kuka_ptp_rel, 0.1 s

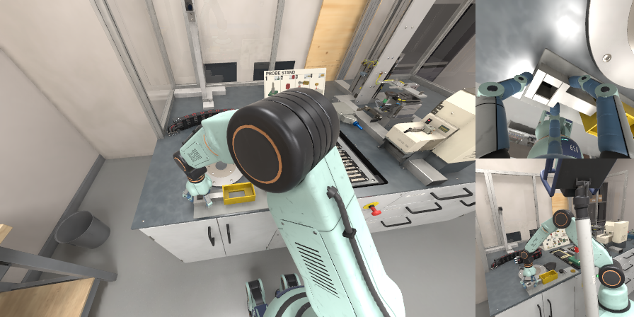R joints -36 29 100 -8 43 131, 393 294 892, 0 0 -100, 0 -100 0, 60, tips 0 -47 147, 29 17 147, -28 16 147. Torso joints 250. Base. Camera 52 199 1497, 66 -10 -74, -14 -99 0

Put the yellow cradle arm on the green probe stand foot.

GRIP(50.4)
SET_thumb({thumb_x 0.0, thumb_y 4.7, thumb_z -0.9})
SET_index({index_x -6.7, index_y -4.1, index_z -1.9})
SET_middle({middle_x 1.7, middle_y -0.4, middle_z -1.9})
